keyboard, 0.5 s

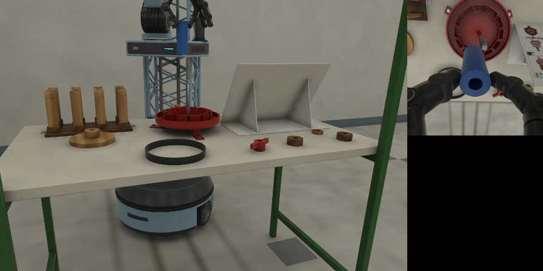R -78 -84 1195, 3 100 1, 94 -3 34, 34, tips 0 -30 176, 30 95 177, 0 27 178, -30 95 176. Base. Camera 1063, 0 28 96, 100 -2 0

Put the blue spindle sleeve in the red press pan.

> d18 f7 w18 x15
